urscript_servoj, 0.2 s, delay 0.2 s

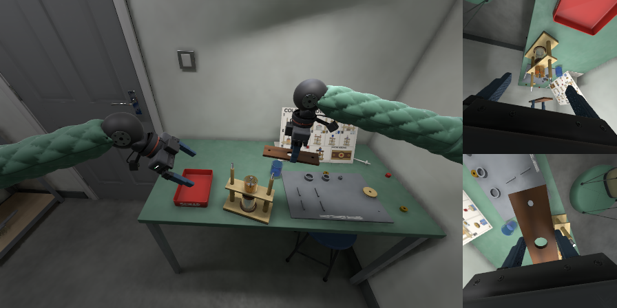R joints 77 63 -70 128 89 -100 -4, 601 -286 292, 0 -1 -100, -92 38 -1, 57. L joints 73 57 -72 136 90 -58 -19, 559 69 303, 9 -65 -75, 99 -3 15, 109. Torso joints 680. Base. Camera 147 -11 690, 76 -9 -64, -12 -99 0
servoj([1.3376, 1.1009, -1.2220, 2.2357, 1.5594, -1.7485, -0.0665]) # right
rq_move(122) # right
servoj([1.2805, 0.9985, -1.2596, 2.3698, 1.5699, -1.0081, -0.3294]) # left
rq_move(2) # left
set_torso([0.680])
set_base([0.000, 0.000, 0.0000])

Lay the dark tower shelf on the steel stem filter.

servoj([1.3543, 0.9436, -1.2424, 2.2598, 1.5570, -1.7719, 0.1636]) # right
rq_move(145) # right
servoj([1.2811, 0.9991, -1.2590, 2.3710, 1.5701, -1.0081, -0.3285]) # left
set_base([0.000, 0.000, 0.0004])
